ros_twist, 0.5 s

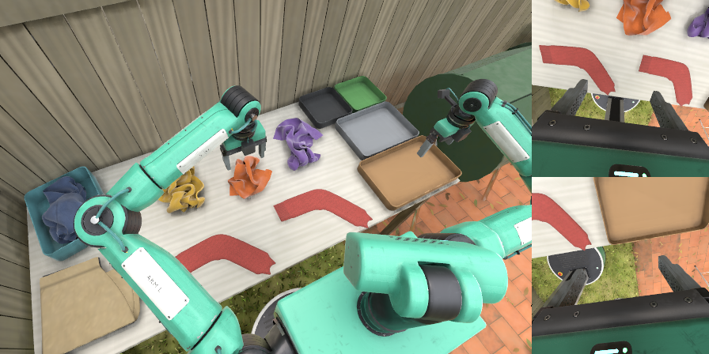R 353 -536 353, 0 0 -100, 0 -100 0, 110. L 543 51 393, 0 0 -100, -1 -100 0, 95. Base. Camera 87 221 1067, 47 -25 -85, -44 -90 2

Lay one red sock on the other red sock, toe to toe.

right_twist: {linear: {x: 0.000, y: -0.001, z: -0.001}, angular: {x: 0.00, y: 0.00, z: 0.00}}
right_gripper: {position: 0.110}
left_twist: {linear: {x: -0.043, y: 0.171, z: -0.100}, angular: {x: 0.01, y: 0.00, z: -0.04}}
left_gripper: {position: 0.080}
cmd_vel: {linear: {x: 0.000, y: 0.000}, angular: {z: 0.000}}
